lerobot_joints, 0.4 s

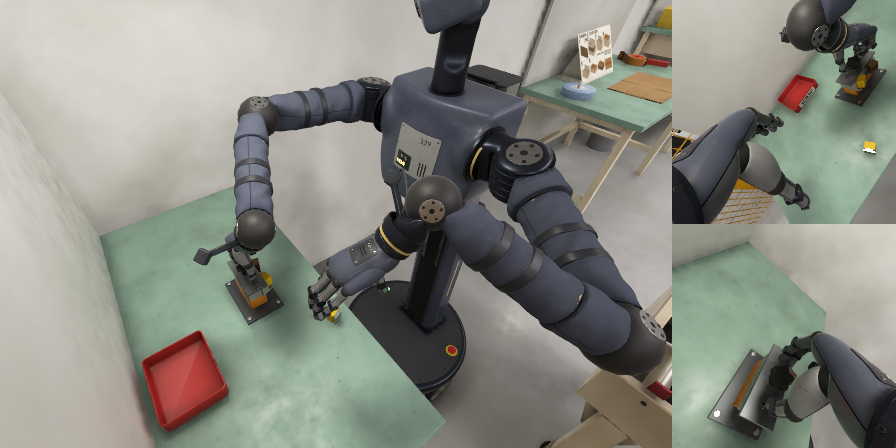R joints 97 8 -109 74 85 -108 153, 563 -93 119, 0 0 -100, 0 -100 0, 55, tips 15 11 124, 24 81 125, 6 82 125, -10 41 66, -21 39 60. L joints 71 59 -47 125 75 -87 35, 473 201 262, 0 0 -100, -91 42 0, 96, tips 15 12 123, 21 -106 124, 4 -106 125, -13 -107 122, -28 -104 102. Torso joints 720. Base. Camera 688 466 737, -43 -60 -68, -81 59 -1
{"right_j1.pos": 96.5, "right_j2.pos": 7.6, "right_j3.pos": -108.5, "right_j4.pos": 74.2, "right_j5.pos": 85.2, "right_j6.pos": -108.4, "right_j7.pos": 153.4, "right_grip.pos": 57, "right_thumb_x.pos": 15.2, "right_thumb_y.pos": 11.3, "right_thumb_z.pos": 124.1, "right_index_x.pos": 23.6, "right_index_y.pos": 81.3, "right_index_z.pos": 125.2, "right_middle_x.pos": 5.8, "right_middle_y.pos": 81.6, "right_middle_z.pos": 125.2, "right_ring_x.pos": -10.0, "right_ring_y.pos": 40.6, "right_ring_z.pos": 65.8, "right_little_x.pos": -21.0, "right_little_y.pos": 39.2, "right_little_z.pos": 59.7, "left_j1.pos": 71.1, "left_j2.pos": 58.6, "left_j3.pos": -47.3, "left_j4.pos": 125.2, "left_j5.pos": 74.7, "left_j6.pos": -87.1, "left_j7.pos": 35.0, "left_grip.pos": 100, "left_thumb_x.pos": 15.1, "left_thumb_y.pos": 12.0, "left_thumb_z.pos": 123.1, "left_index_x.pos": 21.1, "left_index_y.pos": -105.7, "left_index_z.pos": 124.2, "left_middle_x.pos": 4.0, "left_middle_y.pos": -106.2, "left_middle_z.pos": 125.3, "left_ring_x.pos": -12.5, "left_ring_y.pos": -106.9, "left_ring_z.pos": 121.5, "left_little_x.pos": -28.1, "left_little_y.pos": -104.4, "left_little_z.pos": 102.2, "t1.pos": 719.6, "forward.pos": 0.0, "left.pos": 0.0, "turn_left.pos": 0.0}

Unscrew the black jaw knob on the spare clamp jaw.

{"right_j1.pos": 96.5, "right_j2.pos": 7.6, "right_j3.pos": -108.6, "right_j4.pos": 74.2, "right_j5.pos": 85.2, "right_j6.pos": -108.3, "right_j7.pos": 153.3, "right_grip.pos": 46, "right_thumb_x.pos": 15.2, "right_thumb_y.pos": 17.4, "right_thumb_z.pos": 124.1, "right_index_x.pos": 23.6, "right_index_y.pos": 74.8, "right_index_z.pos": 125.3, "right_middle_x.pos": 6.3, "right_middle_y.pos": 75.3, "right_middle_z.pos": 125.3, "right_ring_x.pos": -9.9, "right_ring_y.pos": 40.5, "right_ring_z.pos": 64.9, "right_little_x.pos": -21.7, "right_little_y.pos": 39.3, "right_little_z.pos": 59.3, "left_j1.pos": 71.1, "left_j2.pos": 58.7, "left_j3.pos": -47.3, "left_j4.pos": 125.2, "left_j5.pos": 74.7, "left_j6.pos": -87.0, "left_j7.pos": 34.9, "left_grip.pos": 100, "left_thumb_x.pos": 15.1, "left_thumb_y.pos": 12.0, "left_thumb_z.pos": 123.1, "left_index_x.pos": 21.1, "left_index_y.pos": -105.7, "left_index_z.pos": 124.2, "left_middle_x.pos": 4.0, "left_middle_y.pos": -106.2, "left_middle_z.pos": 125.3, "left_ring_x.pos": -12.5, "left_ring_y.pos": -106.9, "left_ring_z.pos": 121.5, "left_little_x.pos": -28.1, "left_little_y.pos": -104.4, "left_little_z.pos": 102.2, "t1.pos": 719.6, "forward.pos": 0.0, "left.pos": 0.0, "turn_left.pos": 0.0}
